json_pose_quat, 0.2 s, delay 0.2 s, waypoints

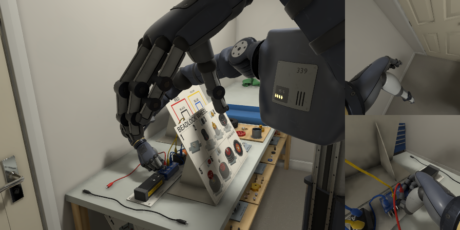R 293 -447 38, -59 24 -77, 34 94 3, 1, tips 19 34 107, 19 56 108, 7 45 63, -10 43 56, -22 42 51. L 576 236 503, 0 0 -100, -100 0 0, 96, tips 15 12 123, 21 -106 124, 4 -106 125, -13 -107 122, -28 -104 102. Camera 718 512 600, -42 -86 -31, -89 45 -4
{"right": {"position": [0.293, -0.447, 0.038], "rotation": [0.328, -0.157, -0.929, -0.073], "gripper": 0.001, "thumb": [0.019, 0.034, 0.107], "index": [0.019, 0.056, 0.108], "middle": [0.007, 0.045, 0.063], "ring": [-0.010, 0.043, 0.056], "little": [-0.022, 0.042, 0.051]}, "left": {"position": [0.576, 0.236, 0.503], "rotation": [0.000, 0.707, -0.707, -0.001], "gripper": 0.096, "thumb": [0.015, 0.012, 0.123], "index": [0.021, -0.106, 0.124], "middle": [0.004, -0.106, 0.125], "ring": [-0.013, -0.107, 0.122], "little": [-0.028, -0.104, 0.102]}}

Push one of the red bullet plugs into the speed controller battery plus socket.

{"right": {"position": [0.296, -0.448, 0.044], "rotation": [0.324, -0.154, -0.930, -0.078], "gripper": 0.004, "thumb": [0.019, 0.032, 0.107], "index": [0.019, 0.058, 0.108], "middle": [0.007, 0.044, 0.064], "ring": [-0.010, 0.042, 0.056], "little": [-0.021, 0.041, 0.051]}, "left": {"position": [0.575, 0.236, 0.502]}}
